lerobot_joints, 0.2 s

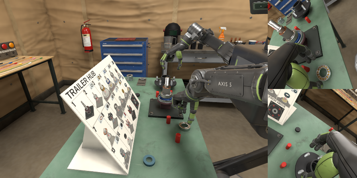R joints 127 72 -97 140 -95 82 -109, 360 -222 164, 2 9 -100, 100 0 2, 63, tips 15 8 124, 23 86 125, 6 86 125, -10 40 66, -21 39 60. L joints -49 126 51 138 104 -34 -1, 312 103 64, 0 0 -100, -28 96 0, 53, tips 15 -13 125, 24 -81 125, 6 -81 126, -10 -40 66, -21 -39 60. Torso joints 322. Base. Camera 428 629 423, 16 -89 -43, -99 -17 -2
{"right_j1.pos": 126.8, "right_j2.pos": 72.2, "right_j3.pos": -96.8, "right_j4.pos": 139.7, "right_j5.pos": -94.8, "right_j6.pos": 81.6, "right_j7.pos": -109.3, "right_grip.pos": 66, "right_thumb_x.pos": 15.4, "right_thumb_y.pos": 8.1, "right_thumb_z.pos": 124.2, "right_index_x.pos": 23.3, "right_index_y.pos": 86.2, "right_index_z.pos": 125.2, "right_middle_x.pos": 6.0, "right_middle_y.pos": 86.5, "right_middle_z.pos": 125.2, "right_ring_x.pos": -10.1, "right_ring_y.pos": 40.3, "right_ring_z.pos": 65.9, "right_little_x.pos": -21.4, "right_little_y.pos": 39.3, "right_little_z.pos": 59.6, "left_j1.pos": -48.7, "left_j2.pos": 125.5, "left_j3.pos": 50.7, "left_j4.pos": 137.7, "left_j5.pos": 103.6, "left_j6.pos": -34.0, "left_j7.pos": -1.2, "left_grip.pos": 56, "left_thumb_x.pos": 14.7, "left_thumb_y.pos": -12.6, "left_thumb_z.pos": 124.5, "left_index_x.pos": 23.8, "left_index_y.pos": -80.9, "left_index_z.pos": 125.5, "left_middle_x.pos": 6.2, "left_middle_y.pos": -81.0, "left_middle_z.pos": 125.5, "left_ring_x.pos": -9.8, "left_ring_y.pos": -39.9, "left_ring_z.pos": 66.4, "left_little_x.pos": -21.3, "left_little_y.pos": -39.5, "left_little_z.pos": 59.7, "t1.pos": 322.2, "forward.pos": 0.0, "left.pos": 0.0, "turn_left.pos": 0.0}

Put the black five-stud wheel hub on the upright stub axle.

{"right_j1.pos": 124.1, "right_j2.pos": 79.1, "right_j3.pos": -97.1, "right_j4.pos": 136.4, "right_j5.pos": -93.6, "right_j6.pos": 76.9, "right_j7.pos": -128.2, "right_grip.pos": 66, "right_thumb_x.pos": 15.5, "right_thumb_y.pos": 7.7, "right_thumb_z.pos": 124.2, "right_index_x.pos": 23.3, "right_index_y.pos": 86.0, "right_index_z.pos": 125.2, "right_middle_x.pos": 6.0, "right_middle_y.pos": 86.9, "right_middle_z.pos": 125.2, "right_ring_x.pos": -10.1, "right_ring_y.pos": 40.3, "right_ring_z.pos": 65.8, "right_little_x.pos": -21.2, "right_little_y.pos": 39.3, "right_little_z.pos": 59.6, "left_j1.pos": -48.8, "left_j2.pos": 125.6, "left_j3.pos": 50.6, "left_j4.pos": 137.7, "left_j5.pos": 103.6, "left_j6.pos": -34.0, "left_j7.pos": -1.1, "left_grip.pos": 56, "left_thumb_x.pos": 14.9, "left_thumb_y.pos": -12.3, "left_thumb_z.pos": 124.5, "left_index_x.pos": 23.9, "left_index_y.pos": -80.7, "left_index_z.pos": 125.5, "left_middle_x.pos": 6.3, "left_middle_y.pos": -81.3, "left_middle_z.pos": 125.5, "left_ring_x.pos": -9.9, "left_ring_y.pos": -39.9, "left_ring_z.pos": 66.5, "left_little_x.pos": -20.5, "left_little_y.pos": -39.5, "left_little_z.pos": 59.0, "t1.pos": 322.1, "forward.pos": 0.0, "left.pos": -0.1, "turn_left.pos": 0.0}
